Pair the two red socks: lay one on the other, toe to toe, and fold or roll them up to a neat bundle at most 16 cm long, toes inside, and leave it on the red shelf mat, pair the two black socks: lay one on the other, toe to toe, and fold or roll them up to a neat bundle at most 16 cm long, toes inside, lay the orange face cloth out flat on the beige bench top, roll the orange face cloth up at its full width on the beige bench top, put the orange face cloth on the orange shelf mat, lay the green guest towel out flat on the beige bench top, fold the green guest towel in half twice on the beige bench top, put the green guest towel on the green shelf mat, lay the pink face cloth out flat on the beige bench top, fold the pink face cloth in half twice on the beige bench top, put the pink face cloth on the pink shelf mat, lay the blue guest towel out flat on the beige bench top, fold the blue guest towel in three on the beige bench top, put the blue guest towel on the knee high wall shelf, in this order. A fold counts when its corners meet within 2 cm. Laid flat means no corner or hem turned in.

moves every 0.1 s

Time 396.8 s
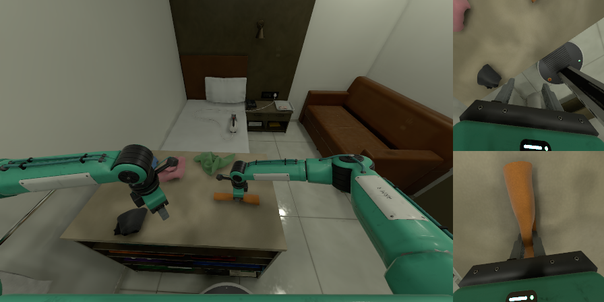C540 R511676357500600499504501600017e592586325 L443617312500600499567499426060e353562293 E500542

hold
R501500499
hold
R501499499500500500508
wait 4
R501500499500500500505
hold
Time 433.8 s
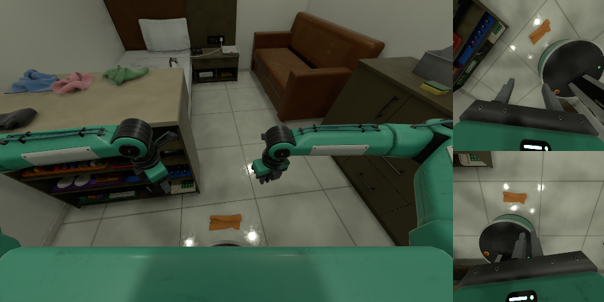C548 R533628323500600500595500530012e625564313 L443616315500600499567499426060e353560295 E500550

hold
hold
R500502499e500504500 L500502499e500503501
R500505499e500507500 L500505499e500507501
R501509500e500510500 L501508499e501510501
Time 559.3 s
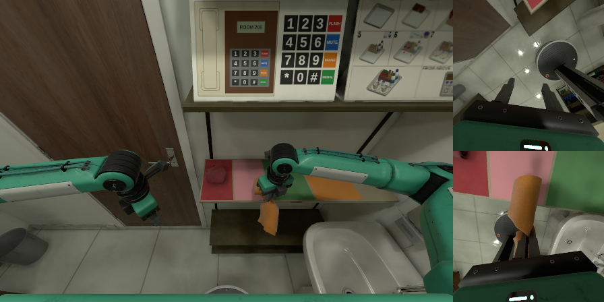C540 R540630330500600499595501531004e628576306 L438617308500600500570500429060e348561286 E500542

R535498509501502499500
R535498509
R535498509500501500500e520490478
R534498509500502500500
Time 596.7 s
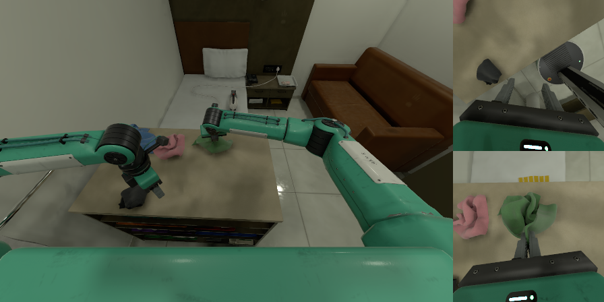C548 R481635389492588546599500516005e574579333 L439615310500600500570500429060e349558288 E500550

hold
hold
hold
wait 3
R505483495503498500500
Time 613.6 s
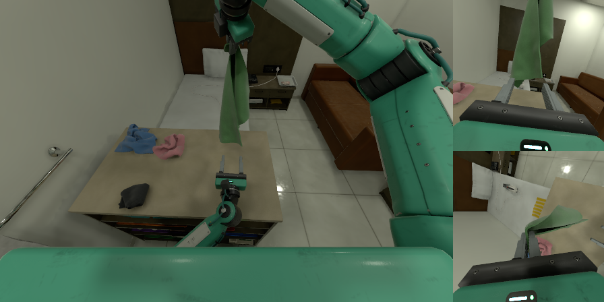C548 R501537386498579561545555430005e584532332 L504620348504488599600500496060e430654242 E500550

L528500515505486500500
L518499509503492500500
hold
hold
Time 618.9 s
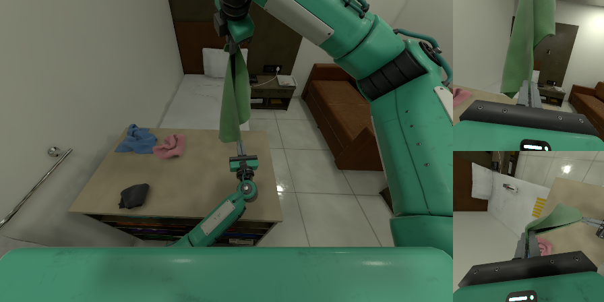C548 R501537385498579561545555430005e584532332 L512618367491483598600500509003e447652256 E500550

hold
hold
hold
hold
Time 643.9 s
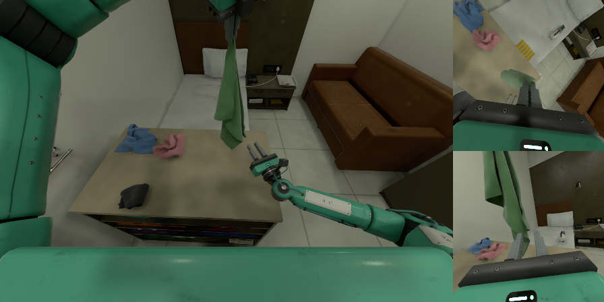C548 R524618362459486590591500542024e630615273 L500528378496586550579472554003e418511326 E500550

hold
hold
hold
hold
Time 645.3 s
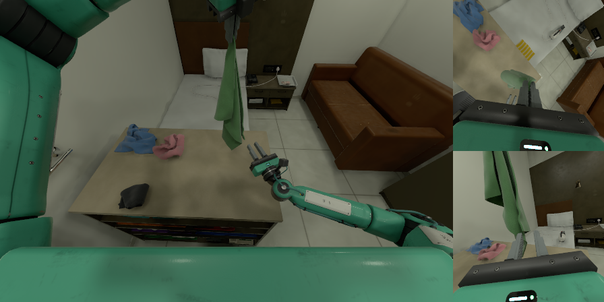C548 R524618362459486590591500542024e630615273 L500528378496586550579472554003e418511326 E500550

hold
hold
hold
hold
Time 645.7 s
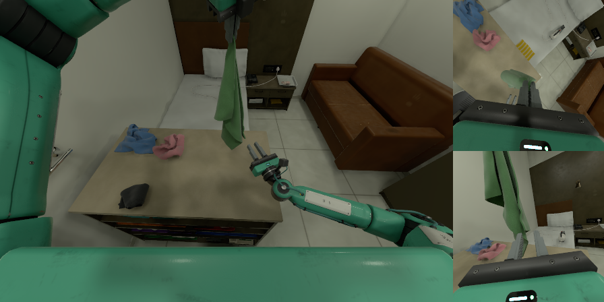C548 R524618362459486590591500542024e630615273 L500528378496586550579472554003e418511326 E500550

hold
hold
hold
hold
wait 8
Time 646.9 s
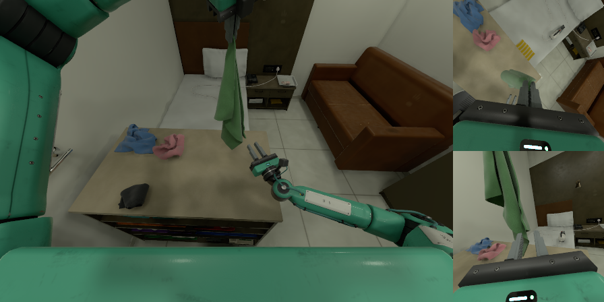C548 R524618362459486590591500542024e630615273 L500528378496586550579472554003e418511326 E500550

hold
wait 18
R498499500
R495498506e495500509
R493497512e492501513
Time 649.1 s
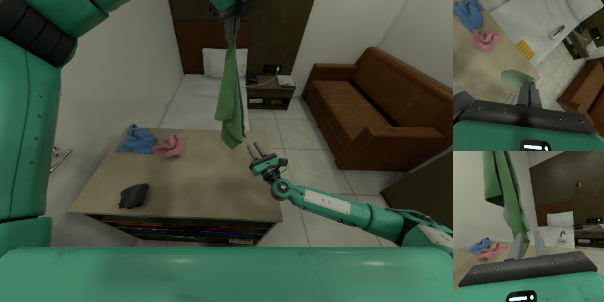C548 R524618363459486590591500542024e629615274 L500528378496586550579472554003e418511326 E500550

R491496516e490502514
R490497516e489503513
R491497515e489503513
R491498515e489503513
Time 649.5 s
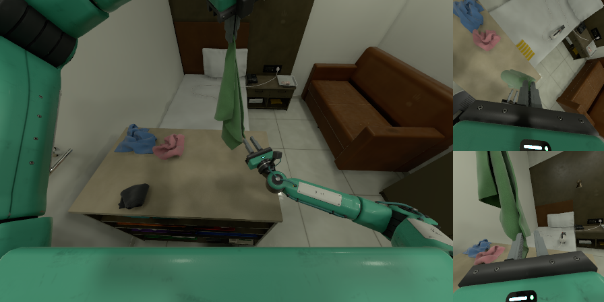C548 R520617370459486590591500542024e625616280 L500528378496586550579472554003e418511326 E500550

R491497515e489502513
R492497514e489501512
R495498508e493501508
Re497500504
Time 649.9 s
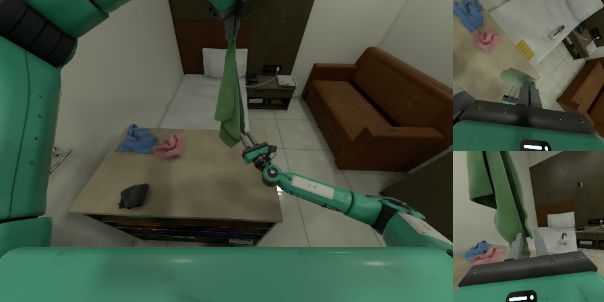C548 R517616377459486590591500541024e622617284 L500528378496586550579472554003e418511326 E500550

R499499499 L499499498
hold
hold
hold
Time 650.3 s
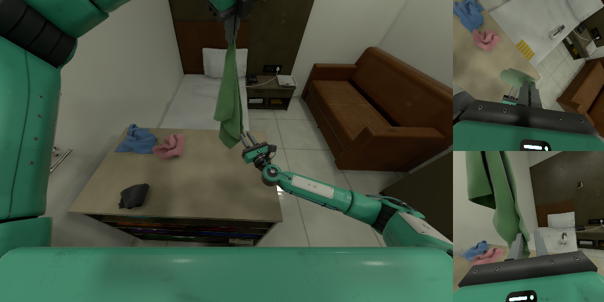C548 R517616377459486590591500542024e622617284 L500528378496586550579472554003e418511326 E500550

hold
hold
hold
hold
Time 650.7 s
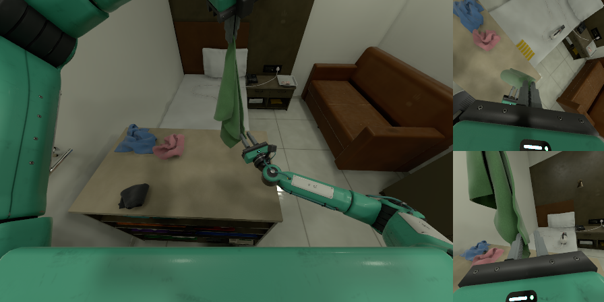C548 R517616377459486590591500542024e622617284 L500528378496586550579472554003e418511326 E500550

hold
hold
R499499499500500500488
hold
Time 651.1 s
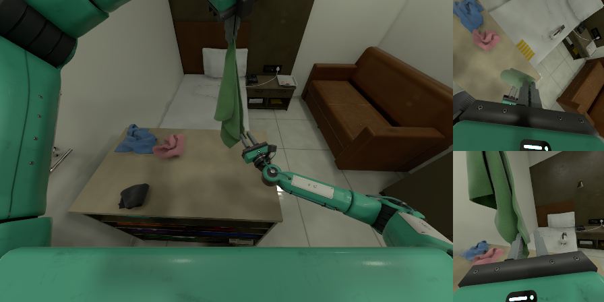C548 R517616377459486590591500542016e622617284 L500528378496586550579472554003e418511326 E500550

R498499498
hold
hold
R499498499501500500494
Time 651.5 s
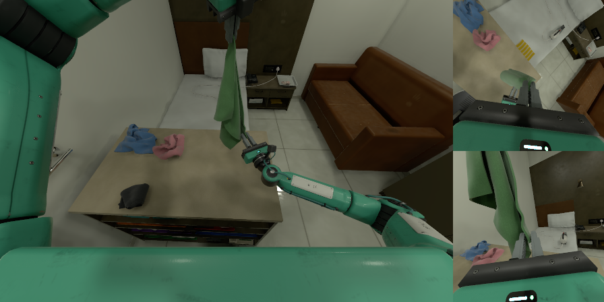C548 R517616377459486590591500542012e621617284 L500528378496586550579472554003e418511326 E500550

R499498499501500500494
R499499499
hold
hold
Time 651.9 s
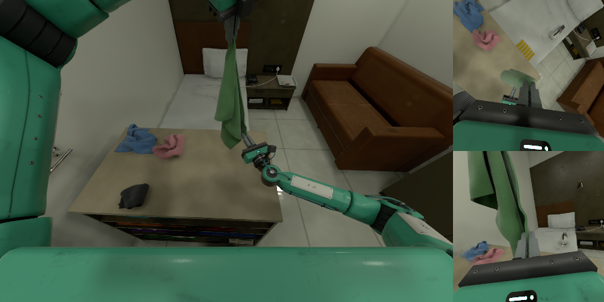C548 R517616377459486590591500542004e621617284 L500528378496586550579472554003e418511326 E500550

hold
hold
hold
hold
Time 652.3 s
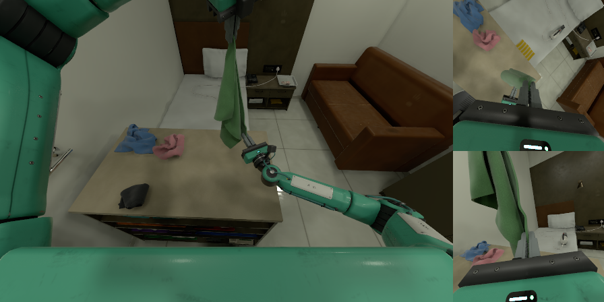C548 R517616377459486590591500542004e621617284 L500528378496586550579472554003e418511326 E500550

hold
hold
hold
hold
hold
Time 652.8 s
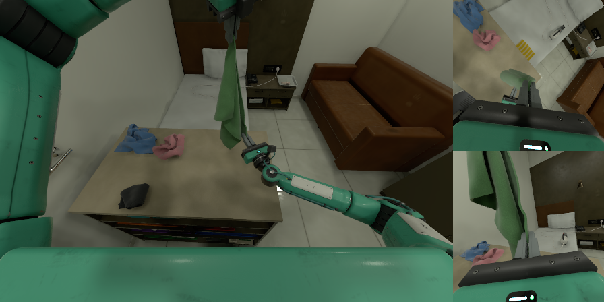C548 R517616377459486590591500542004e621617284 L500528378496586550579472554003e418511326 E500550

hold
hold
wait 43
R499498498
hold
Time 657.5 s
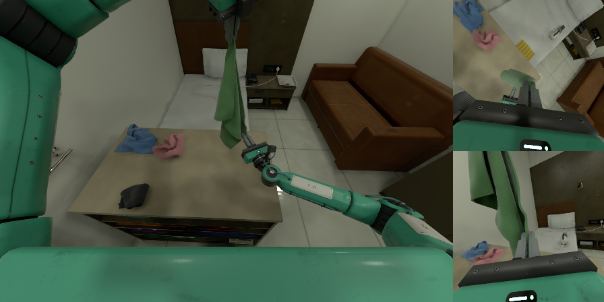C548 R517616377459486590591500542004e621617284 L500528378496586550579472554003e418511326 E500550

hold
R499499499
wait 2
R502497499498498498500 L495503500501507502500
R505494499496495497500 L491508501502513503500
R506493499495494496500 L489510502502516503500
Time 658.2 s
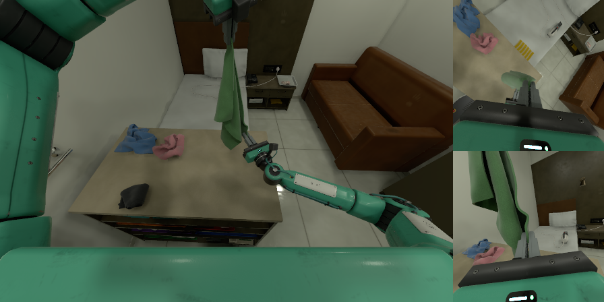C548 R518615377456489589589499545004e624614284 L499530378499586552585474546003e414513327 E500550

R506493499495494496500 L489510502502516503500
R507494499495494496500 L490510502502516503500
R507494499495494497500 L491510501503517503500
R507493500495494497500 L490510501503517503500
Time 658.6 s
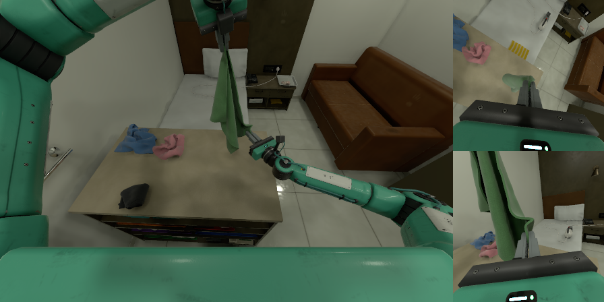C548 R521613377448498585585498552004e631605285 L495535380508584554594477523003e406519327 E500550

R507493499495494496500 L489510501502516503500e481511497
R507493498496494496500 L490510502502516503500e482510497
R507493499496494496500 L490509502503516504500
R507494499495494496500 L490509502503516504500
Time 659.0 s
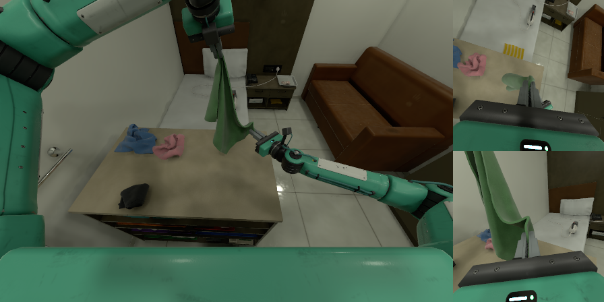C548 R524610376441506581581498559004e637594286 L491539381516583554598480502003e397523325 E500550

R507494499495494497500 L490510501502517503500
R506494499495494497500 L490510501502517503500
R507494499495494496500 L490510501502516503500
R507494499495494496500 L490510501502516503500
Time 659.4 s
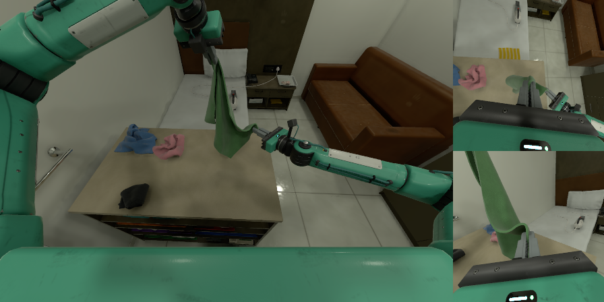C548 R528608377434516574574499567004e641583287 L487544382525582551596487474003e390530324 E500550

R507494499495494496500 L490509502502516503500
R506494499495494496500 L490510502503516503500
R506493500496494496500 L491511502503516503500
R506493502497493495500 L490512502503516502500
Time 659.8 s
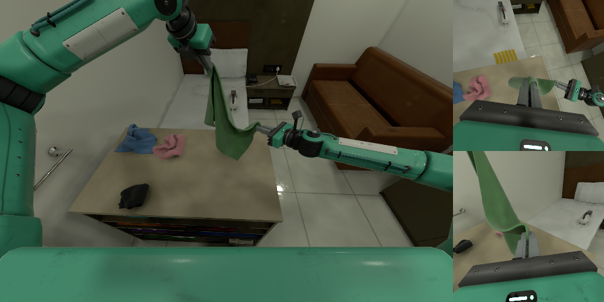C548 R531606377429525566568500573004e644570288 L483549384534581547587492451003e384536322 E500550

R505494503499491493500 L490513502504516501500e485515494
R504494504500490492500 L489515503505516500500
R504494504499490492500 L489516503504516500500
R504494505499491492500 L489516503504516500500
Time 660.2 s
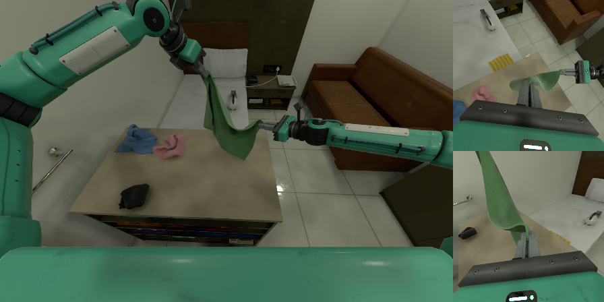C548 R533604379424533555557494582004e643554292 L479556385544579543573497432003e378543319 E500550

R504493506500491492500 L489516503504516500500
R504494505500490492500 L489516503505516500500
R504494505499490492500 L489516502505516500500
R504494505499491493500 L490515502504516500500
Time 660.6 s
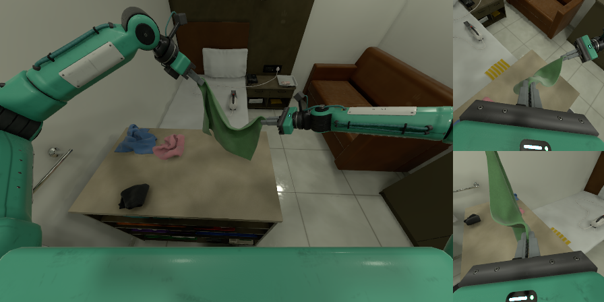C548 R535602381421543544544489589004e638539296 L474564387553577536554502416003e373551316 E500550

R504494505500491493500 L489515503504516500500
R504494505500491492500 L490515503504516500500
R504494505500490492500 L490516503505516500500
R504493505499490492500e487488510 L490516503505516500500e499512498
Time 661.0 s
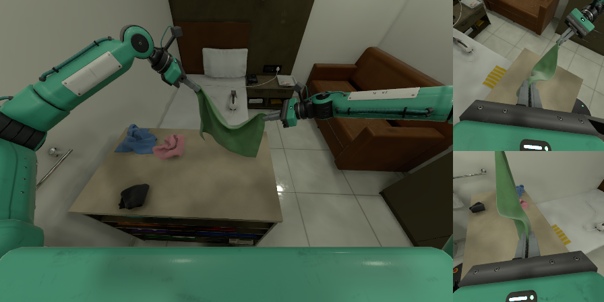C548 R537599384421551533529485594004e633530300 L470571389561575527533508406003e371558314 E500550

R505494505499491492500e489494509 L490516503504516500500
R505494505500491492500e490497509 L490515503504516500500
R505494505500490493500e491499510 L490515503505516501500
R505493505500490493500e491501510 L489516503505516501500
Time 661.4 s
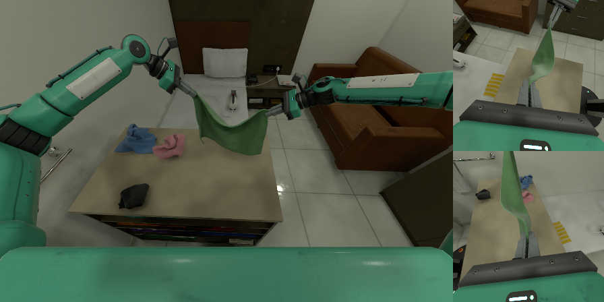C548 R540597387423561521514483598004e630527303 L466577391566573517510514401003e370563314 E500550

R505493504500491492500e491501510 L489517503504515500500
R506492504499496492500e491497507 L490519504502509501500
R507491505499500491500e491491505 L490519504501503502500
R508491504500501491500e491488504 L490521504500500503500
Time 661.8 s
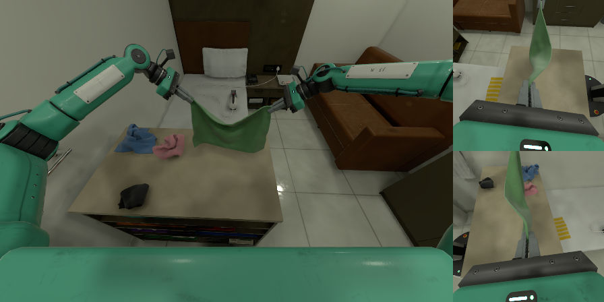C548 R542594389429568515505483598004e627525304 L462584393567574510496517402003e371567314 E500550

R507491504500501491500e491488504 L490520504
R505494502 L494513503501500501500
R501497500500501498500 L498504501501500501500
hold
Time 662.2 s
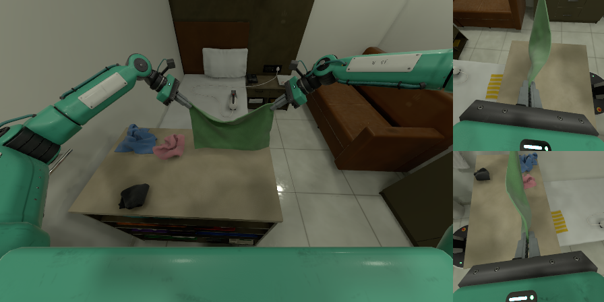C548 R545592391436575516505483598004e625521305 L459592395565575511495518402003e371569313 E500550

hold
hold
hold
hold
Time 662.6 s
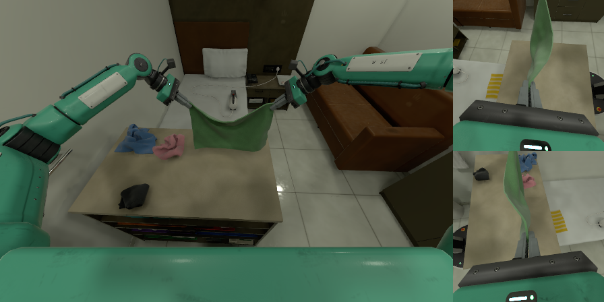C548 R544592391436575516505483598004e625521305 L459592395565576511496518402003e371569313 E500550

L501498498
hold
hold
L500499499
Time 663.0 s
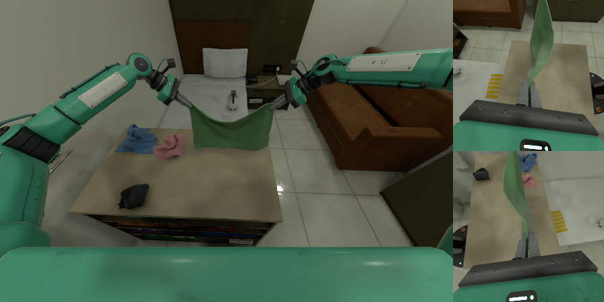C548 R544592391436575516505483598004e625521305 L459592394565576511496518402003e371569313 E500550

hold
hold
hold
hold
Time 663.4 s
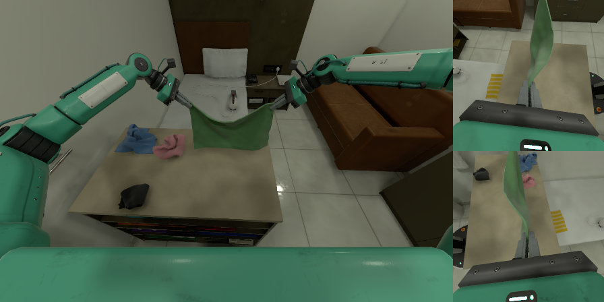C548 R544592391436575516505483598004e625521305 L459592395565575511496518402003e371569313 E500550

hold
hold
hold
hold
hold
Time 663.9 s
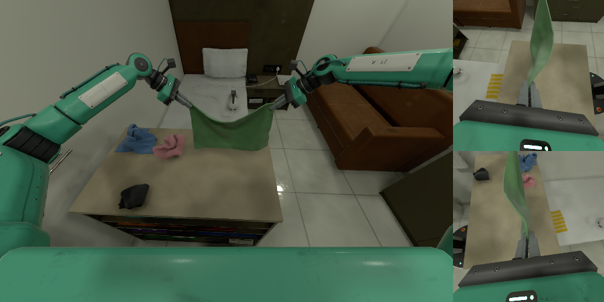C548 R544592391436575516505483598004e625521305 L459592395565575511496518402003e371569313 E500550

hold
hold
hold
hold
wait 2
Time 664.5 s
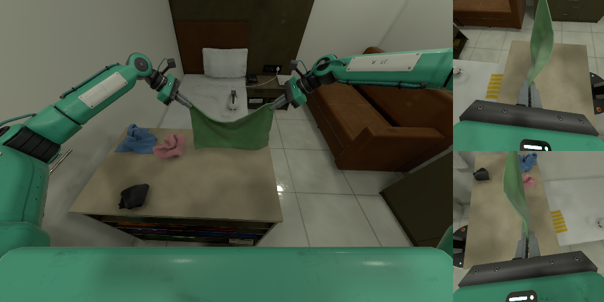C548 R544592391436575516505483598004e625521305 L459592395565575511496518402003e371569313 E500550

R502500510e496511509 L498500510
R505501521e492519515 L496500521
R507502527e489519517 L497501527
R507501527e486514517 L497502528
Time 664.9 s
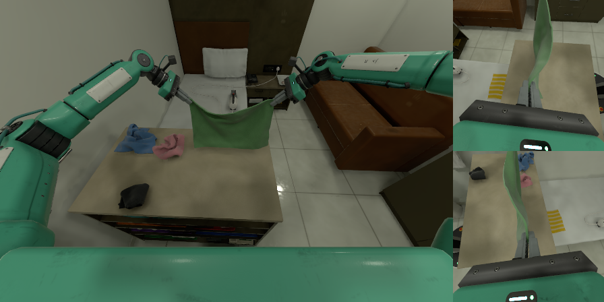C548 R547592400436576516505483598004e623526309 L458592404565575510495517402003e376568317 E500550

R506499525e484511517 L497500526
R505499524e483511518 L497499525
R505500524e481512519 L496499526
R505500524 L497500525
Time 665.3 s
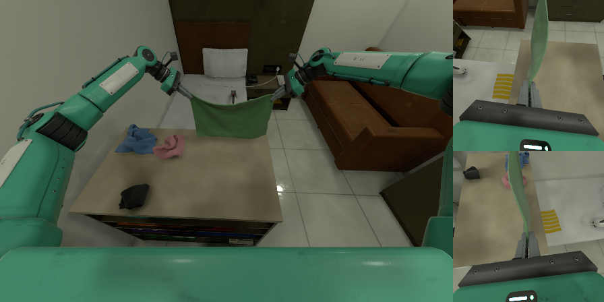C548 R549593411436575516505483598004e617530315 L456593416565575510495517402003e385567323 E500550

R503501515 L498500515
hold
L499498497
hold
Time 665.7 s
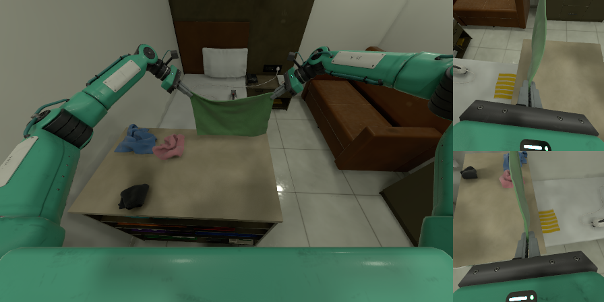C548 R550593414436575516505483598004e614532317 L456593418565576511496518402003e389566325 E500550

hold
hold
R501500501 L500500500
L500500499
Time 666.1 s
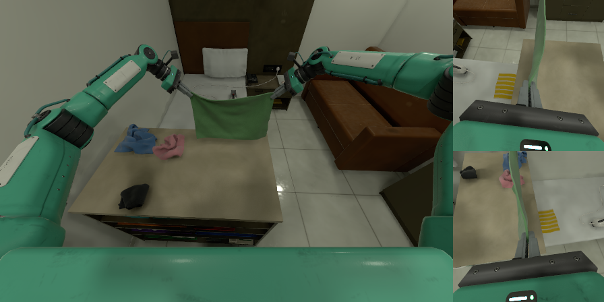C548 R550593414436575516505483598004e614532317 L456593419565576511495518402003e389566325 E500550

R500499499
hold
hold
L500499499
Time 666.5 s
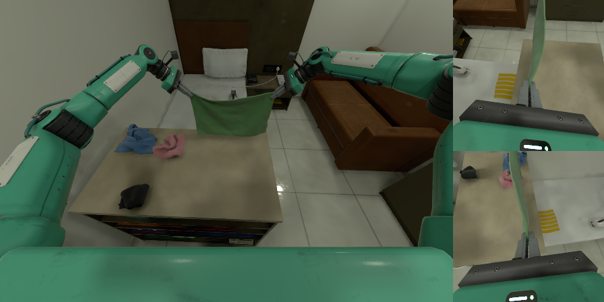C548 R550593414436575516505483598004e614532318 L456593419565575511496518402003e389566325 E500550

hold
hold
hold
hold
